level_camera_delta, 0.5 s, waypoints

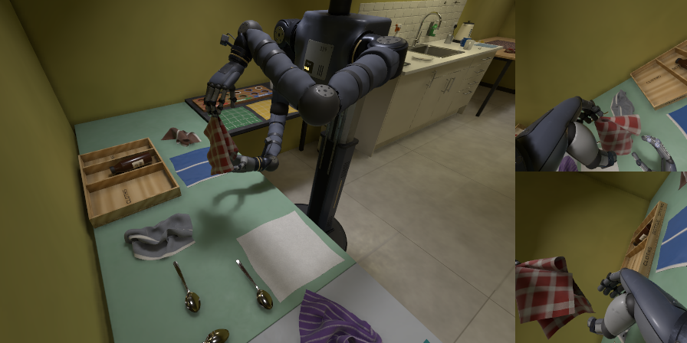R -102 559 757, -39 -31 -87, -91 0 41, 50, tips 15 14 124, 21 79 125, 4 79 125, -12 80 122, -28 82 109. L -106 325 744, 0 100 0, 73 0 68, 67, tips 15 -6 124, 21 -88 126, 4 -87 126, -13 -88 122, -27 -89 109. Base. Camera 732, 1 61 79, 100 -2 0

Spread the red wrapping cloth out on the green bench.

R486482462500500500501t500500500i500500500m500500500r500501500l500500500 L500500500500500500501t500501500i500500500m500500499r500499499l500501500 B500500500
